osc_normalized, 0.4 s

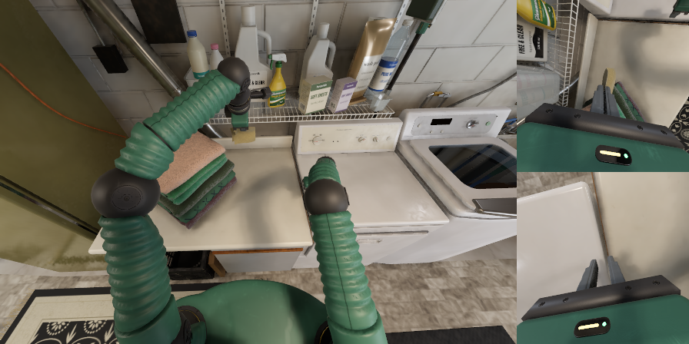R 628 -242 87, 17 0 -99, -12 99 -2, 24. L 651 77 464, 51 6 -86, -85 -9 -51, 3. Base. Head 4 49. Camera 113 -23 837, 65 6 -76, 7 -100 -2

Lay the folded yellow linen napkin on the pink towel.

[0.000, 0.000, 0.000, 0.000, 0.000, 0.000, 0.57, 0.146, 0.551, -0.008, 0.017, -0.072, 0.031, 1.00, 0.000, 0.000, 0.000, 0.000, 0.000]
